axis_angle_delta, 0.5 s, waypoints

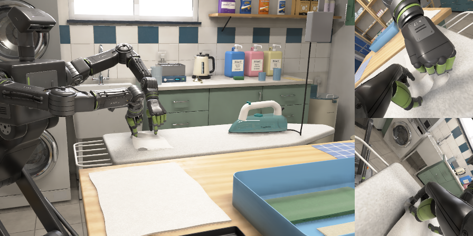R 407 213 15, 13 15 -98, -75 66 0, 0, tips 16 39 122, 17 54 123, 7 45 63, -10 42 57, -21 41 52. L 457 289 23, 1 -2 -100, -76 65 -2, 31, tips 15 -15 124, 15 -78 125, 6 -43 74, -10 -40 66, -21 -39 60. Camera 1248 -1046 462, -44 87 -24, 89 45 1

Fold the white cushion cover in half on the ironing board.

right position: 0.0 -0.1 1.2; rotation: 0.73 -0.68 0.02 3.0; thumb: 0.2 1.5 -0.6; index: 0.3 -1.4 -0.6; middle: 0.0 0.0 -0.1; ring: 0.0 0.2 -0.1; little: 0.0 0.0 0.0
left position: 0.0 0.0 0.0; gripper: 3.1; thumb: 0.0 0.0 0.0; index: -0.1 -0.1 0.1; middle: 0.0 0.0 0.0; ring: 0.0 0.0 0.0; little: 0.0 0.0 0.0
